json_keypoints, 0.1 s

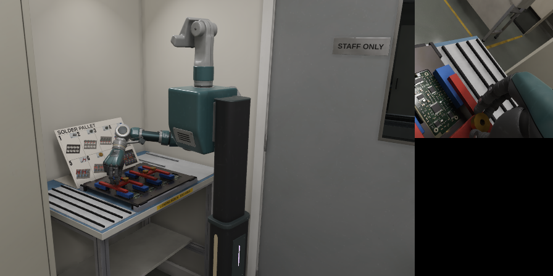R 452 133 78, -2 5 -100, -57 82 5, 19, tips 15 28 125, 24 61 125, 7 64 126, -10 43 56, -22 42 51. Base. Camera -848 903 669, 67 -69 -26, -71 -70 2
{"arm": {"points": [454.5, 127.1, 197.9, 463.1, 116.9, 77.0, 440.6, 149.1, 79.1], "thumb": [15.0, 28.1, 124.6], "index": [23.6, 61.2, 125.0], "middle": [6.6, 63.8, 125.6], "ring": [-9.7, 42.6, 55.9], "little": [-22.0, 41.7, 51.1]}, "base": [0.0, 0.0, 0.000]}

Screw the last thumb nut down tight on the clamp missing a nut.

{"arm": {"points": [453.2, 132.5, 197.7, 458.1, 122.9, 77.5, 447.7, 145.6, 77.9], "thumb": [15.0, 31.1, 124.2], "index": [23.6, 60.2, 125.6], "middle": [6.6, 61.8, 125.1], "ring": [-9.9, 42.0, 56.3], "little": [-21.6, 41.4, 51.4]}}
